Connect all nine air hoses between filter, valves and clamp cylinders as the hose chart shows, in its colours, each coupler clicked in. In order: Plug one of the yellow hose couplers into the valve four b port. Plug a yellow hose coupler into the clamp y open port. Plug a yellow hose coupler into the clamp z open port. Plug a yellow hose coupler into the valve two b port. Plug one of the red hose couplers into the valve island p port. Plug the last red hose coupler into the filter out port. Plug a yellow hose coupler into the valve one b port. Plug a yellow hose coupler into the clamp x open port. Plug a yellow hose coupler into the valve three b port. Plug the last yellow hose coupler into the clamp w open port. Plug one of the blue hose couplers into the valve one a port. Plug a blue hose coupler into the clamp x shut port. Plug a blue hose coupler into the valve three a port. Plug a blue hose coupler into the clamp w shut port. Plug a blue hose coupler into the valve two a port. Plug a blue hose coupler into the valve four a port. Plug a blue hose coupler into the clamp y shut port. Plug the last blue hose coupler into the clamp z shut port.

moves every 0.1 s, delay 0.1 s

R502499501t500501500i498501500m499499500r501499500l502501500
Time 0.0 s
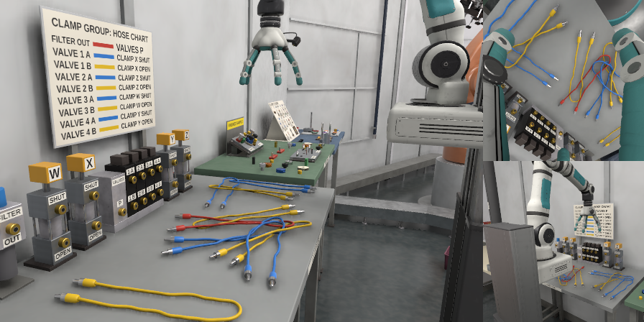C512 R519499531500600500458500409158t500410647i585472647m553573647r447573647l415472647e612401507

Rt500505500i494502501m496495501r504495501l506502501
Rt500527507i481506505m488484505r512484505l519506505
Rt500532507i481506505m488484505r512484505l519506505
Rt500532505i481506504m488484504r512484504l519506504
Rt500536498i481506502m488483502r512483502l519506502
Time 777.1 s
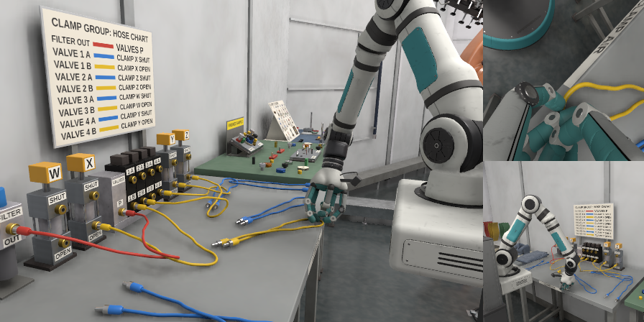C512 R557596497477590462410494542018t500489638i480507593m518521647r503512640l512504624e589453470

R508507517t500503499m495501499r487500506
R507507516500503499500m491501499r488500506
R507507516t500503500m487502498r487501507
R506507517500502498500m485502498
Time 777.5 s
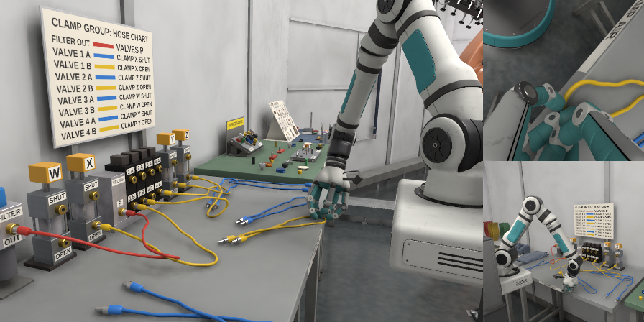C512 R560596503475589463411494546017t500490638i480507593m519521647r505510639l512504624e591455473

R505507518501503498500t500502500m484500497r486502507
R505507517m484500497r485503507
R505507517500502499500t500501500m483499497
R505507517500502498500m484501498r486503507
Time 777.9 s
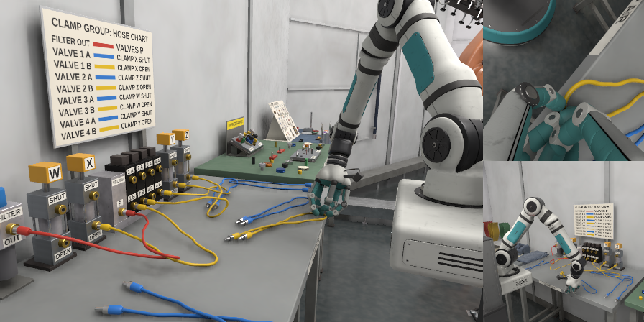C512 R562596510473589463413494548014t500490639i480507593m515520646r505510640l512504624e592457476

R505508518501503498500m485502499
R505508517t500501501m487504500
R504508514500502498500t500500501m488506500
R503508510m489508499
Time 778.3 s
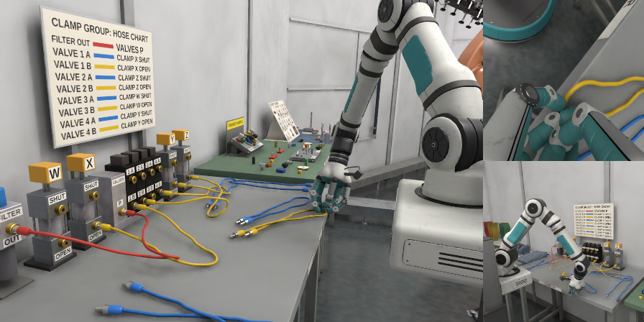C512 R564596516472589464414493550014t500491639i480507593m516519647r504510641l512504624e593459479

R501508507t500499501m489508498
Rm490508498
R500508502501501498500t500499502m490508498
Rm492506499
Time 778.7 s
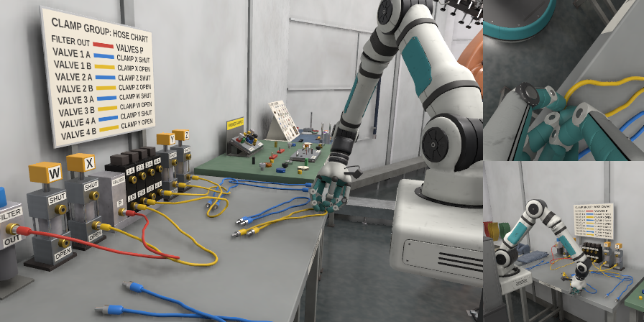C512 R564596517472589464414494550015t500491640i480507593m514523645r505510640l512504624e593459479

Rt500498502m494504501
R500507502t500497503m497501502
R500505502m498496502
R499502501t500496504m499493501
R499499500m501492501
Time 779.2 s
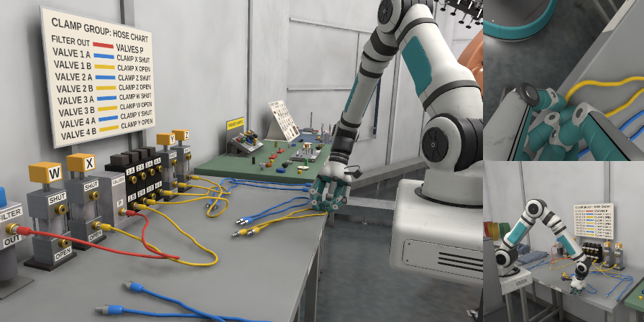C512 R564595518472589465414494551014t500491640i480507593m514523647r504510641l512504624e593459479

R500496499t500495504m502492500
R499492499m503498500
R499490499m501503499
R499489498m500505499
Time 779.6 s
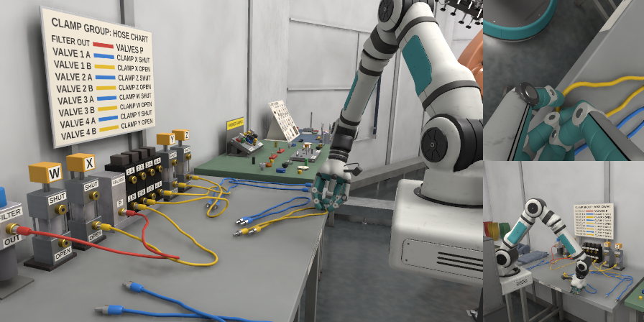C512 R564593518473590465414495551017t500487644i480507593m516516647r493512646l512504624e593457477

R498488498m500505499
R498489498m500503500
R499492499
R500496499
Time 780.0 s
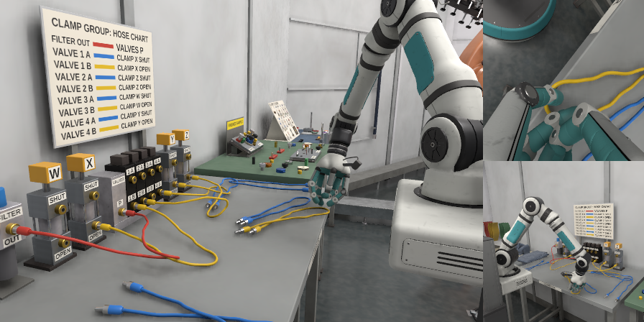C512 R563588517474590465414495551021t500486645i480507593m516521646r491513647l512504624e594455474

hold
Rt500499501
hold
Rt500494501r497503500
Rt500494501
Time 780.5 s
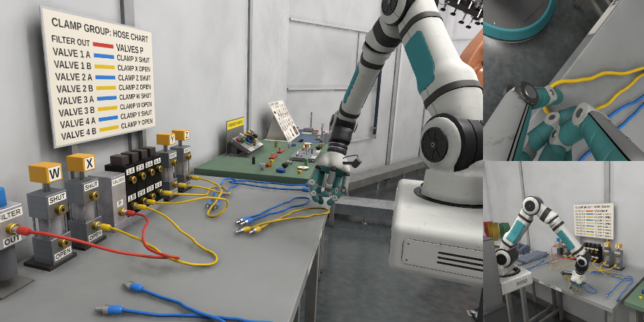C512 R563588517474590465414495551023t500484646i480507593m516521646r491513647l512504624e594455474

hold
hold
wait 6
R496497497
R491495493500499500500
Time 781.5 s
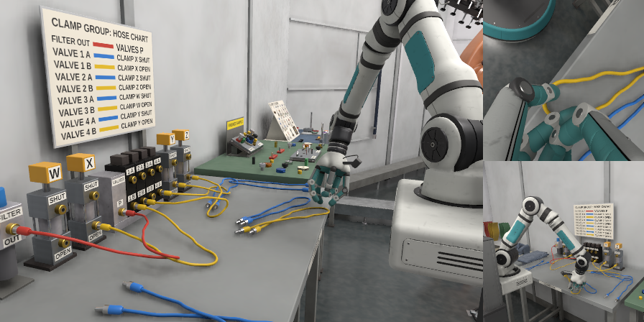C512 R563588517474590465414495551028t500480646i480507593m516521646r488516647l512504624e593455473

R483492487500498500500
R477489483500497501500
R474487480501497501500
R472487479500497501500
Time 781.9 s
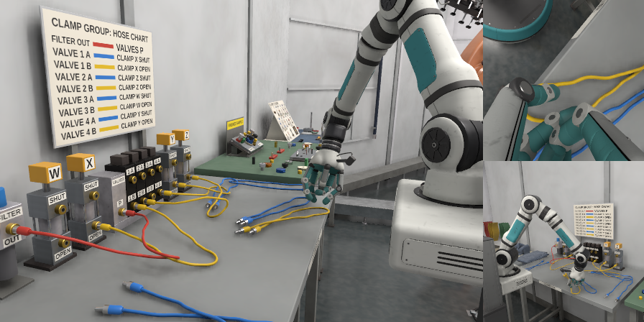C512 R554584511474590464413494548028t500480646i480507593m516521646r488516647l512504624e590452467

R470489479500499501500
R470494478
R469497479500502501500
R469500481500503501500
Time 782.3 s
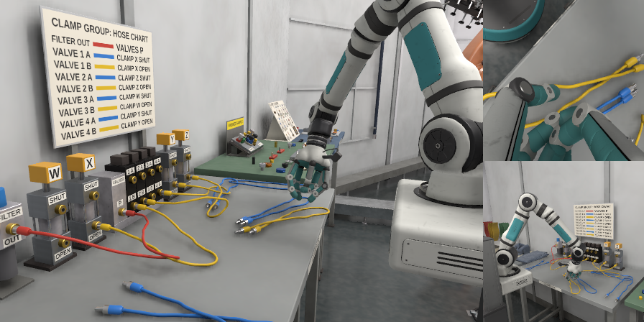C512 R541581502474590464412494547028t500480646i480507593m516521646r488516647l512504624e586449461

R469501481500504501500
R469501481500505501500
R469500480500504501500
R469500480501504501500
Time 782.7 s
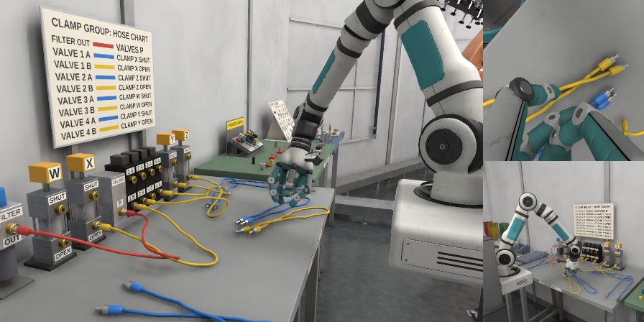C512 R526581494472590466415493553028t500480646i480507593m516521646r488516647l512504624e581449458

R469501481501504501500
R470501481500504501500
R472501482500504501500
R475502484500503501500
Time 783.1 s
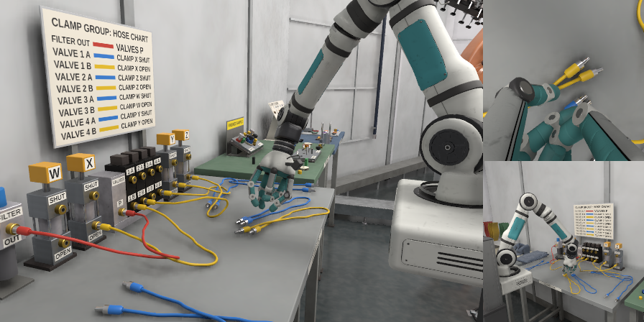C512 R512582486470590469418492557028t500480646i480507593m516521646r488516647l512504624e576449454

R482505487500502501500
R487507490
R491509492
R493509494
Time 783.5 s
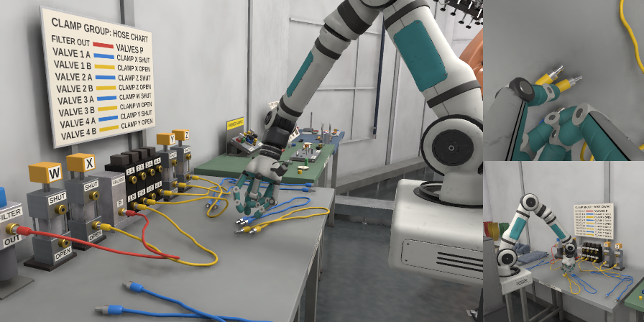C512 R504585480468590470420492559028t500480646i480507593m516521646r488516647l512504624e572451454

R496506495
R498503497
hold
hold
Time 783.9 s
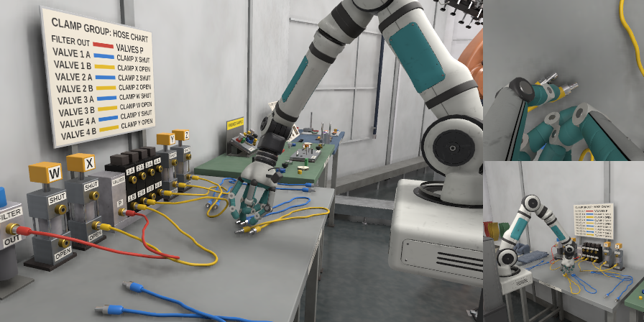C512 R502587478468590470420492559028t500480646i480507593m516521646r488516647l512504624e570452455

R501499500
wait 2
R499501498500501500500
R498502496
R496503495
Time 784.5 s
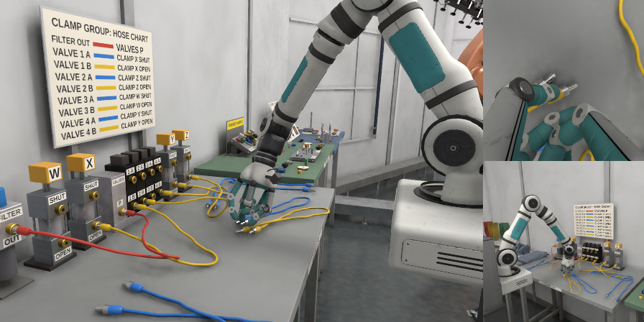C512 R501588478468590470421492560028t500480646i480507593m516521646r488516647l512504624e569452455

R496504494500501501500
R497505495
R498505497
R499505499
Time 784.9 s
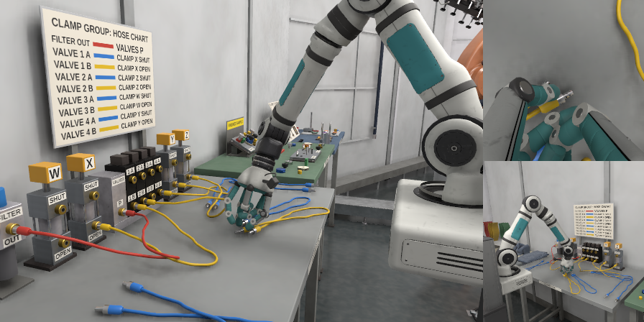C512 R499590476467590470421491561028t500480646i480507593m516521646r488516647l512504624e567453455

R500505500
R501504500
R501503500
R501502500
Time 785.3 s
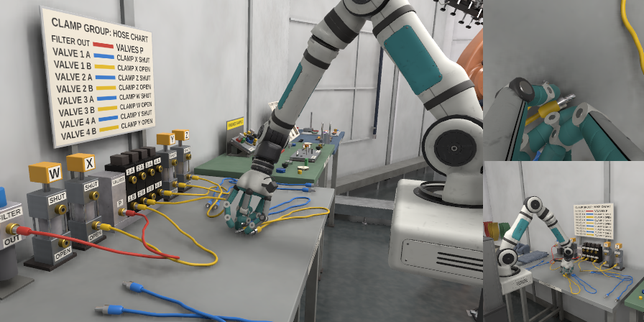C512 R499593476467590470421491561028t500480646i480507593m516521646r488516647l512504624e566454456

hold
Rr499501500
Rr498502501
Rt500506500r500500501
Rr505493500
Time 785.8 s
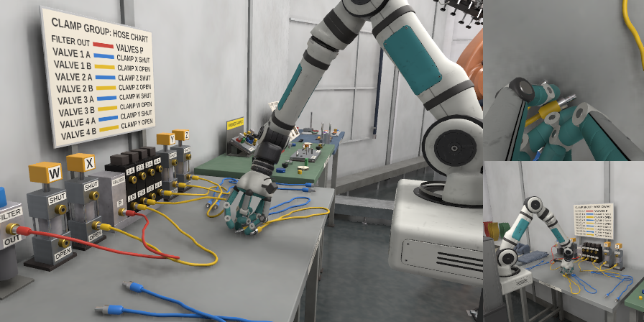C512 R499593476467590470421491561027t500481647i480507593m516521646r489516646l512504624e566454456

hold
Rt500502500r504493499
Rr504492499
Rt500504499r503492499
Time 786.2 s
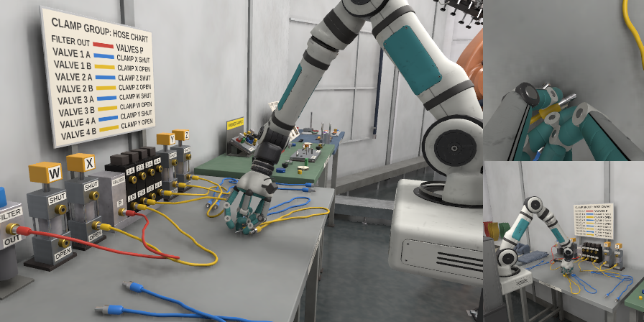C512 R499593476467590470421491561020t500484647i480507593m516521646r493510647l512504624e566454456

Rt500506498r503492498
Rt500510495r501493497
Rt500514491r499495496
Rr496499499
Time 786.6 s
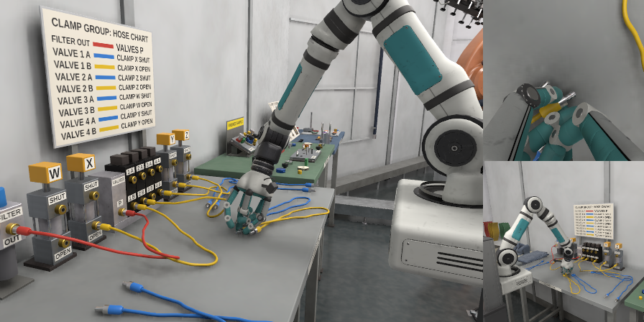C512 R499593476467590470421491561019t500486647i480507593m516521646r494510648l512504624e566454456

Rt500513491r494501499
hold
hold
hold
